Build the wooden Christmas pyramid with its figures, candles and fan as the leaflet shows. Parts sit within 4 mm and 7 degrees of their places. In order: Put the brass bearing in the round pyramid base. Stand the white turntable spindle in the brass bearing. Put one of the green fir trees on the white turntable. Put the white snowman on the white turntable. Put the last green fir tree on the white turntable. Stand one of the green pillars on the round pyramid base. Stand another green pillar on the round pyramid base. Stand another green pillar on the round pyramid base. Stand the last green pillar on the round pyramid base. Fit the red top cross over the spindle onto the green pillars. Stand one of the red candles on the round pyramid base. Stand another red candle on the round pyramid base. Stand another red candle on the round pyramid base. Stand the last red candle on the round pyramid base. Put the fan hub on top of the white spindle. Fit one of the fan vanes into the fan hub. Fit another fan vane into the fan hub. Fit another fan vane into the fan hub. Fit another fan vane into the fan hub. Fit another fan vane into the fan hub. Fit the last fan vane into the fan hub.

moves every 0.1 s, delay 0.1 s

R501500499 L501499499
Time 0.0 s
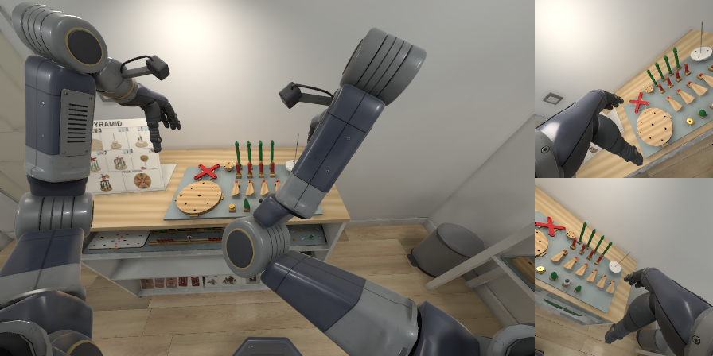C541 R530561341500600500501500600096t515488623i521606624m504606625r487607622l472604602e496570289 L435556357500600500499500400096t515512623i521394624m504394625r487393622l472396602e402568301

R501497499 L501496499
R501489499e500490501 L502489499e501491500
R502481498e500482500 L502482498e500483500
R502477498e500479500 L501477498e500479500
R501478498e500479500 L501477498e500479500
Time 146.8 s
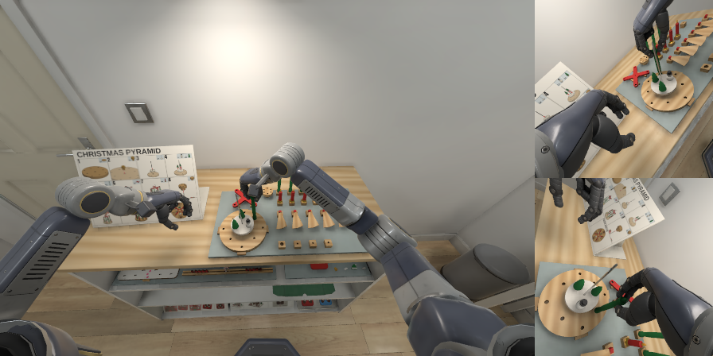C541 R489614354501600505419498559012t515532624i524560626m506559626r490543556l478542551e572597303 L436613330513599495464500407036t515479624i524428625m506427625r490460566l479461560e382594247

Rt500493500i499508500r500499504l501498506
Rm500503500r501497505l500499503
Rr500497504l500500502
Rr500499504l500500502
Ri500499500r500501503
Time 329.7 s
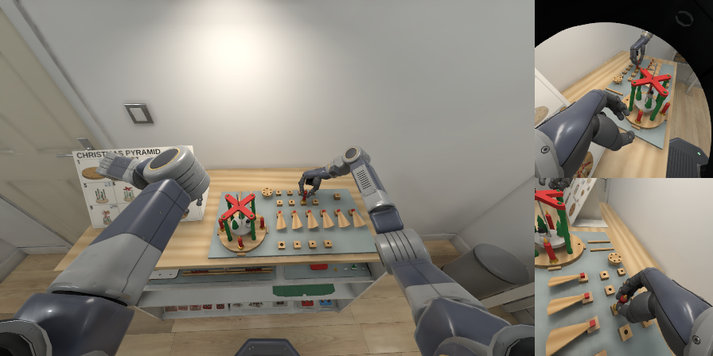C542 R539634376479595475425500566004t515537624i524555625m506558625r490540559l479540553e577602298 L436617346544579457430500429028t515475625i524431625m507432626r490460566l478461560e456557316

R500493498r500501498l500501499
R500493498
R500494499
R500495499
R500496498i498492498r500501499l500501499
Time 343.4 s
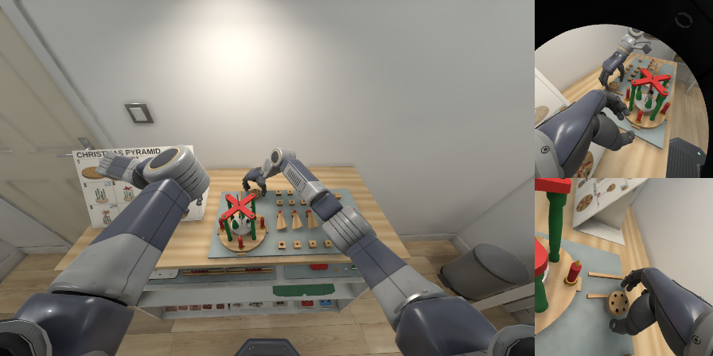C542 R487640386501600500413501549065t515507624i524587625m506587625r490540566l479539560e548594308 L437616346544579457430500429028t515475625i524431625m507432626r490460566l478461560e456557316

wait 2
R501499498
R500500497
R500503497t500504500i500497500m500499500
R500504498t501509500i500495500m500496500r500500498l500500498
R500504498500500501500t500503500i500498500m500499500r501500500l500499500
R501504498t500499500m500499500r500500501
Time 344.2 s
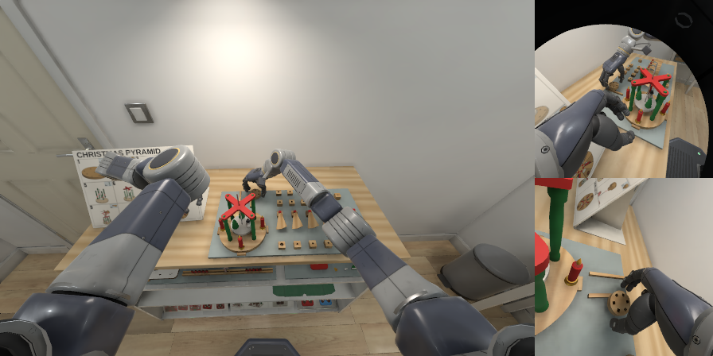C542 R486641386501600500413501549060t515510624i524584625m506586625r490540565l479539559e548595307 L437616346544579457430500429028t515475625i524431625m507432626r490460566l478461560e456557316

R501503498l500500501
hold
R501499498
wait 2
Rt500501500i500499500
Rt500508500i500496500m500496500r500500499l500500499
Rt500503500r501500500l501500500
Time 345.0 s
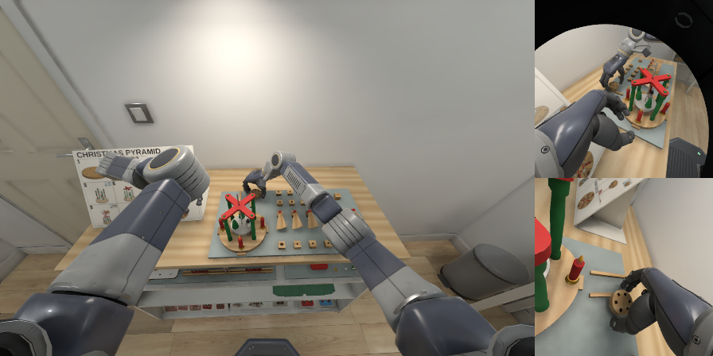C542 R486643385500600500413500549060t515510624i524584625m506585625r490540566l479539560e548596307 L437616346544579457430500429028t515475625i524431625m507432626r490460566l478461560e456557316

Rt500509499i500495500m500496500r500500499l500500499
Rt500499500i500499500m500500501
Rt500502500i500498500m500499500r499500500l500500501
Rt500509499i500494500m500494499r500500499l500500499
Rt500499500i500500501m500499500r500500501l500500501
Rt500506500i500497500m500497500r501500500l500500499
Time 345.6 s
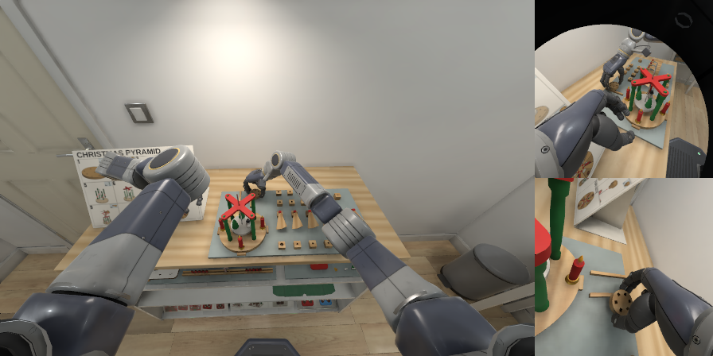C542 R486643385500600500413500549044t515519624i524577625m506579625r490540565l479539559e548596307 L437616346544579457430500429028t515475625i524431625m507432626r490460566l478461560e456557316

Rt501515498i499493499m500493499r500500498l500500498
Rt502525494i499488498m500488497r500500497l501500497
Ri499488498m500488497r500500497
Rt502525493i499486497m500485496r500500497l501501498
Rr500500497l501501498
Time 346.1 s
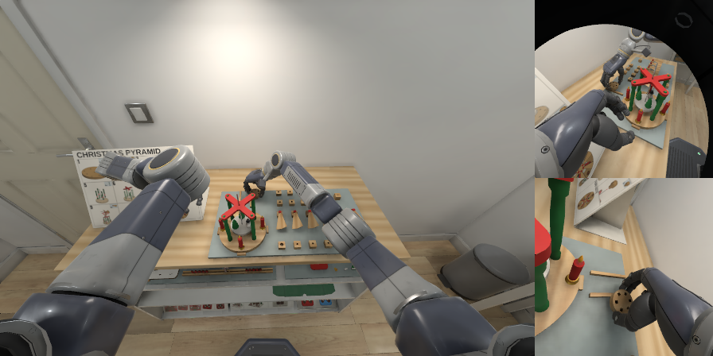C542 R486643385500600500413500549041t515521624i524576625m506578625r490540563l479539556e548596307 L437616346544579457430500429028t515475625i524431625m507432626r490460566l478461560e456557316

Rl500500498
Ri498487498r500500497l500500498
hold
Rr500501497l500501498
hold
R501498498
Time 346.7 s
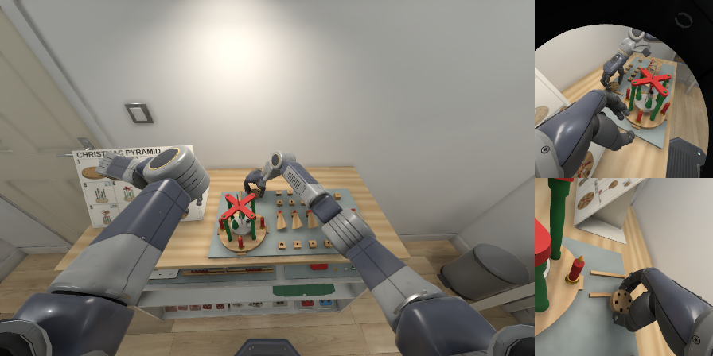C542 R486643385500600500413500549041t515521624i524576625m506578625r490541558l479540552e548596307 L437616346544579457430500429028t515475625i524431625m507432626r490460566l478461560e456557316

R501495499r500501499l500501499
R501492499
R501487498
R501484498r499501499
R502482498500499500500
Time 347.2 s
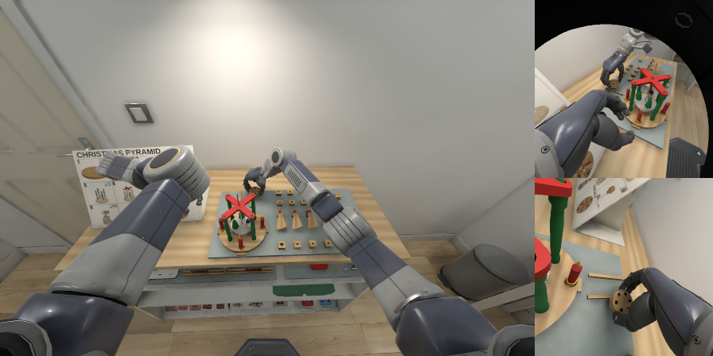C542 R486639385500600500413500549041t515521624i524576625m506578625r490542557l478542551e548595307 L437616346544579457430500429028t515475625i524431625m507432626r490460566l478461560e456557316

R503479496500498500500
R503473494500497500500
R503467493500496500500
R503465492500496500500e505484507
R503465492499496500500
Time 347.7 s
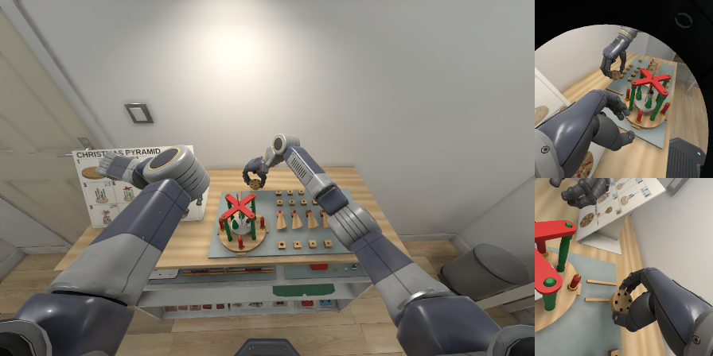C542 R488623383500600501410500543041t515521624i524576625m506577625r490542556l478542551e551590310 L437616346544579457430500429028t515475625i524431625m507432626r490460566l478461560e456557316

R503466493499495500500
R502467491500495500500
R501468488500495500500
R500470485500494500500
R499472482500493500500
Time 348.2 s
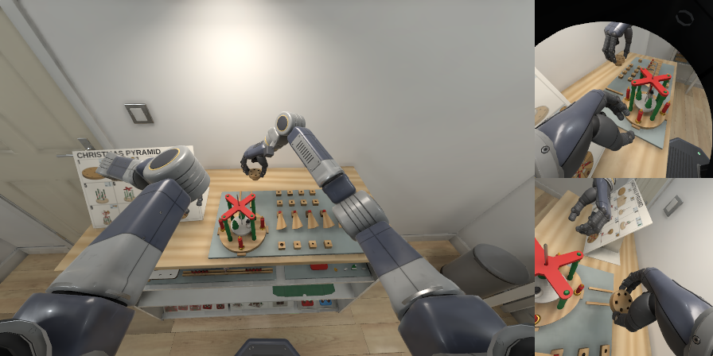C542 R488605378500600500406500534041t515521624i524576625m506577625r490542556l478542551e553584312 L437617346544579457430500429028t515475625i524431625m507432626r490460566l478461560e456557316

R497473480500492500500
R495474478501491500500
R493475477501491500500
R493477476500492500500
R493481475500492500500
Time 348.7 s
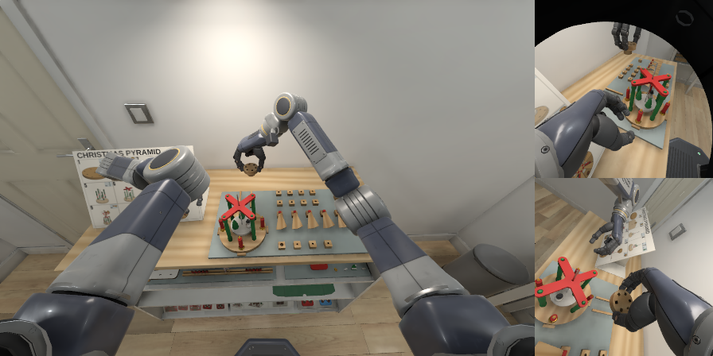C542 R485592367500600502402500520041t515521624i524576625m506577625r490542556l478542551e553581313 L437617346544579457430500429028t515475625i524431625m507432626r490460566l478461560e456557316

R494487476500493500500
R494491478500494500500e501500500
R494495479500495500500
R495497480500495500500
R494500479499495500500
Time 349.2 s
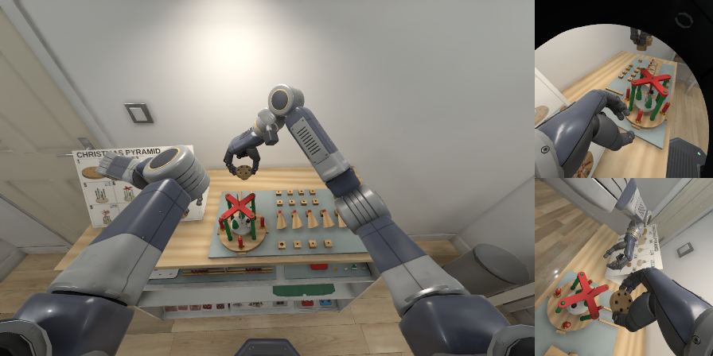C542 R481587356500600502400500508041t515521624i524576625m506577625r490542556l478542551e553580313 L437616346544579457430500429028t515475625i524431625m507432626r490460566l478461560e456557316

R493502479499496500500
R493502479500496500500
R494502480500496500500
R495502484500497500500
R497501489500498500500
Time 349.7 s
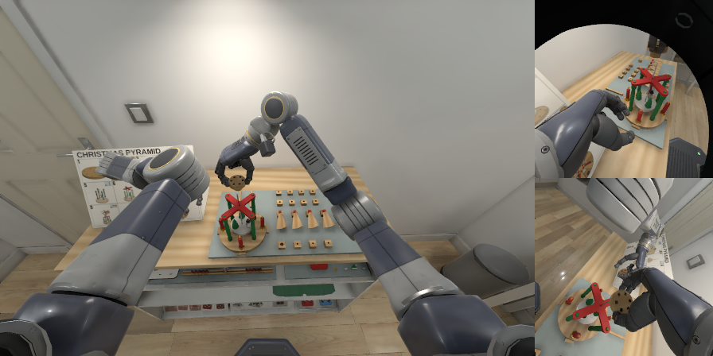C542 R477588345500600502400500500041t515521624i524576625m506577625r490542556l478542551e552584312 L437616346544579457430500429028t515475625i524431625m507432626r490460566l478461560e456557316

R499500494
hold
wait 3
R501500498
R501502498
R501504498
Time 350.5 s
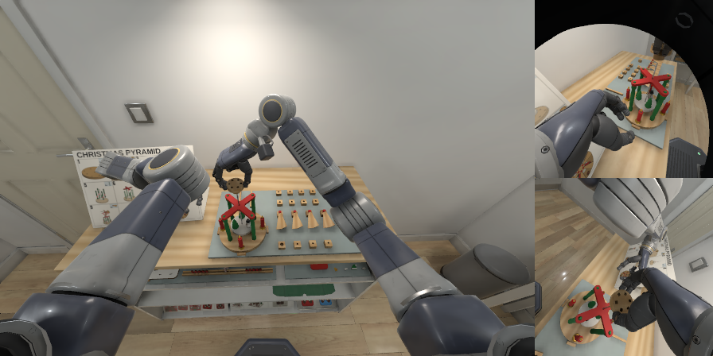C542 R477588343500600502400500499041t515521624i524576625m506577625r490542556l478542551e551586311 L437616346544579457430500429028t515475625i524431625m507432626r490460566l478461560e456557316

R501505498t501525493
R501504498
R501502498
R501501499
R501500499
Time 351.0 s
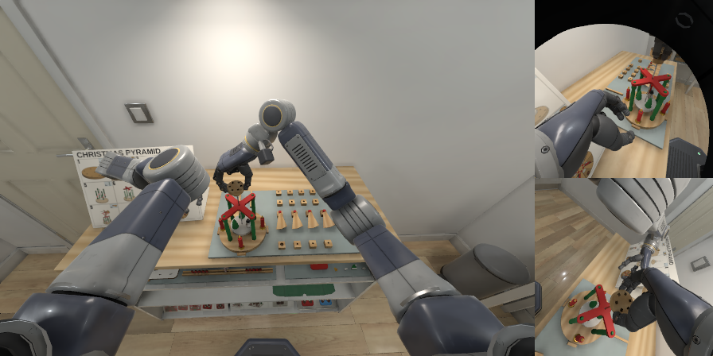C542 R477591343500600502400500499041t515521624i524576625m506578625r490542556l478542551e552587311 L437616346544579457430500429028t515475625i524431625m507432626r490460566l478461560e456557316

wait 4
R501500498
hold
R501501499
R501502499
hold
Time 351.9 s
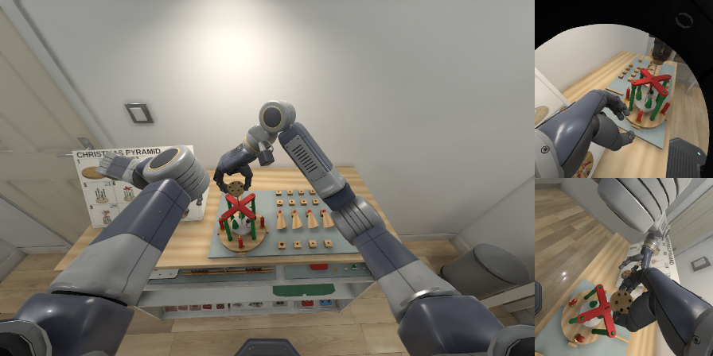C542 R477591343500600502400500499041t515521624i524576625m506578625r490542556l478542551e552588311 L437616346544579457430500429028t515475625i524431625m507432626r490460566l478461560e456557316

R501501498
R501502498
R501502499
R501501499
R501501499
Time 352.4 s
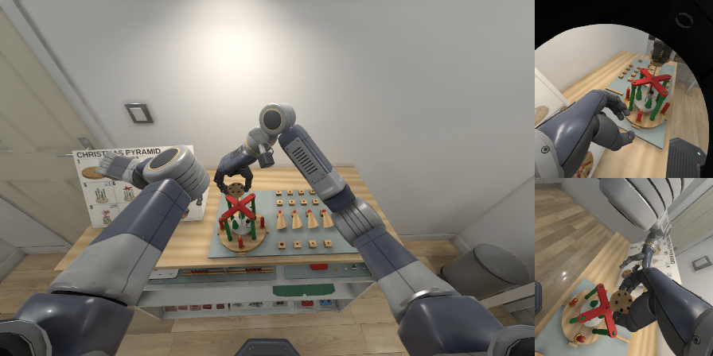C542 R477593343500600502400500499041t515521624i524576625m506578625r490542556l478542551e552589310 L437616346544579457430500429028t515475625i524431625m507432626r490460566l478461560e456557316

R501502499
hold
R501501499
R501501498
R501501498
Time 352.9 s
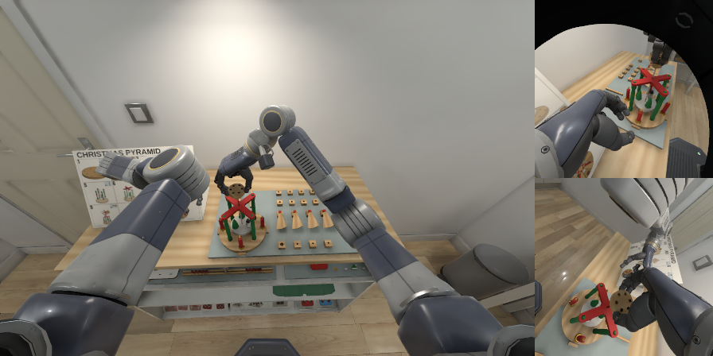C542 R477594343500600502400500499041t515521624i524576625m506578625r490542556l478542551e552589310 L437616346544579457430500429028t515475625i524431625m507432626r490460566l478461560e456557316

R501501498
R501501498
R501501498
R501501499
hold
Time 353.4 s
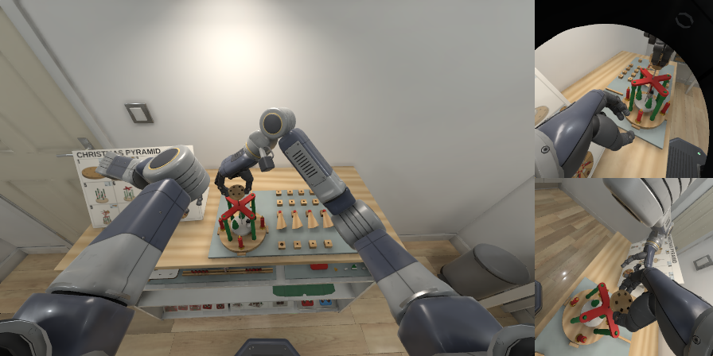C542 R477595342500600502400500499041t515521624i524576625m506578625r490542556l478542551e552590310 L437616346544579457430500429028t515475625i524431625m507432626r490460566l478461560e456557316

R501500499
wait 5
R500500499
hold
hold
R501500498
hold
R501500499t503525493
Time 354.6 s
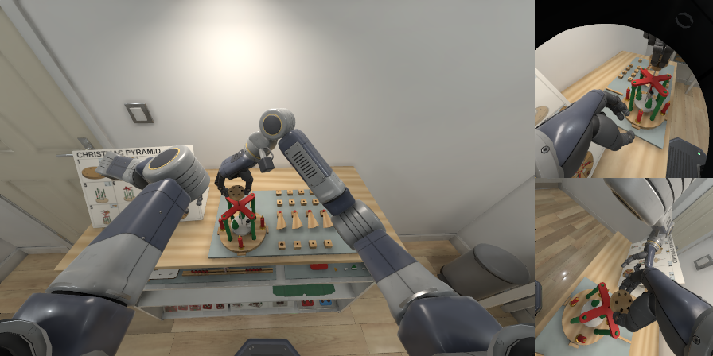C542 R477595342500600502400500499041t515521624i524576625m506578625r490542556l478542551e552591310 L437616346544579457430500429028t515475625i524431625m507432626r490460566l478461560e456557316

R501500499
R501501499
hold
R501499499
hold
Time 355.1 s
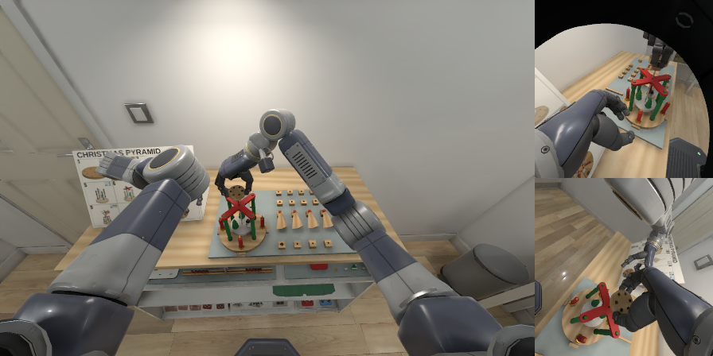C542 R477595343500600502400500499041t515521624i524576625m506577625r490542556l478542551e552591310 L437616346544579457430500429028t515475625i524431625m507432626r490460566l478461560e456557316

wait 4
Rt502521494i499489498m500488497
Rt501509498i500496499m500495499
Rt500499500i500501500m500501500
Rt500499500i500502500m500502500
Rt500498500i500503500m500503500
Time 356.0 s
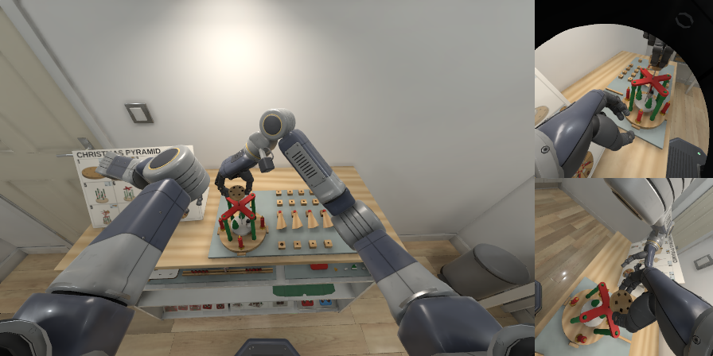C542 R477595342500600502400500499044t515519624i524577625m506578625r490542556l478542551e552591310 L437616346544579457430500429028t515475625i524431625m507432626r490460566l478461560e456557316

Rt500498500i500503500
Rt500497500i500503500m500503500
Rt500493500i500503500m500504500r500500503l500499502
Rt500495500m500501500r500499504l501498505
Rr500498507l500499504
Rt500497500i499502500m500501500r500500504
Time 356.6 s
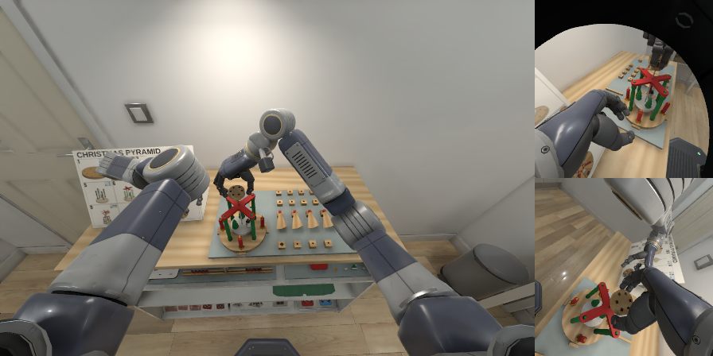C542 R477595342500600502400500499055t515512624i524581625m506583625r490542559l478540553e552591310 L437616346544579457430500429028t515475625i524431625m507432626r490460566l478461560e456557316

Rt500494500i499506500m500505500r500501503l500500502
Rr500500502
Rm500503500r500500502l500500502
Rl500500502
Rr500500501
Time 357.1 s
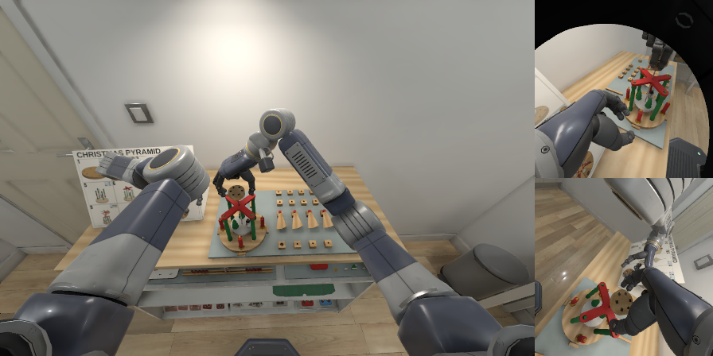C542 R477595342500600502400500499066t515506624i523587625m506587625r490541565l478540558e552591310 L437616346544579457430500429028t515475625i524431625m507432626r490460566l478461560e456557316

Rr500499501
hold
Rr500499501l501499501
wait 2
R501495499
R501490499
R500485499
R500481499
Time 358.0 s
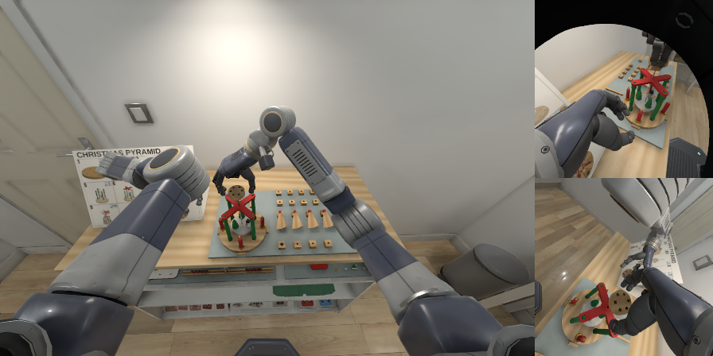C542 R477593343500600502400500499066t515506624i523587625m506587625r490540566l479539560e552589310 L437616346544579457430500429028t515475625i524431625m507432626r490460566l478461560e456557316

R503481499
R508484501
R519489506500499500500
R529494511
R534498514499499500500
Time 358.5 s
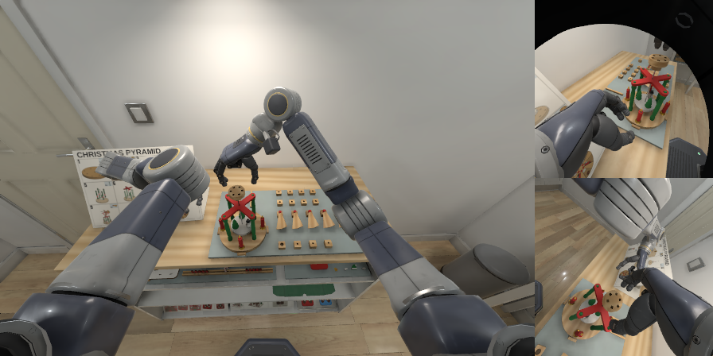C542 R481585344500600502400500498066t515506624i523587625m506587625r490540566l479539560e553584312 L437616346544579457430500429028t515475625i524431625m507432626r490460566l478461560e456557316

R535500515
R534503514499499500500
R532507513
R527515512
R523523512
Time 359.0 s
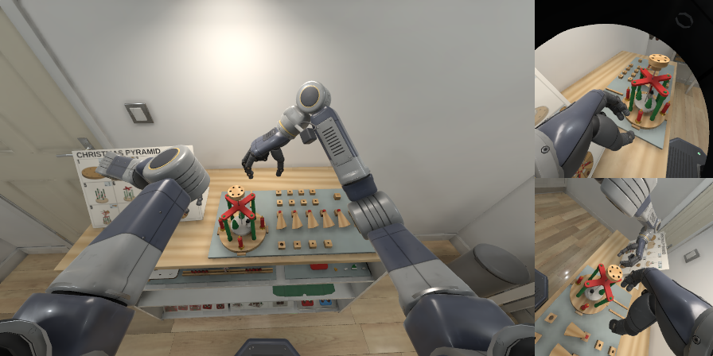C542 R499586352499600500400499496066t515506624i523587625m506587625r490540566l479539560e561584311 L436616346544579457430500429028t515475625i524431625m507432626r490460566l478461560e456557316

R520528511
R518529510e512511494
R515524507
R511517505
R505508502
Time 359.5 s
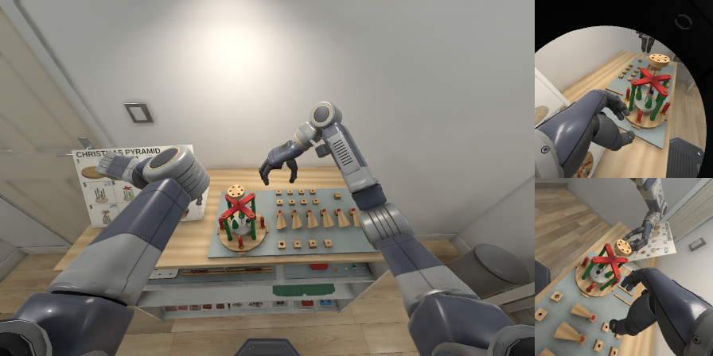C542 R510600359500600500400500496066t515506624i523587625m506587625r490540566l479539560e568590308 L437616346544579457430500429028t515475625i524431625m507432626r490460566l478461560e456557316

R501502499
hold
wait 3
R500499499
hold
R499499499
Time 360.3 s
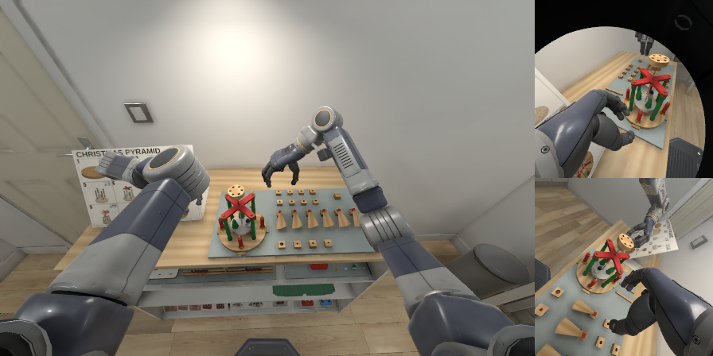C542 R511602360500600500400500496066t515506624i523587625m506587625r490540566l479539560e568591307 L436616346544579457430500429028t515475625i524431625m507432626r490460566l478461560e456557316

hold
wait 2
Ri500501500m500499500
Rt500496501i498505501m499489498
Rt500489501i495511501m499466480
Rt500485499i494512499m499461462
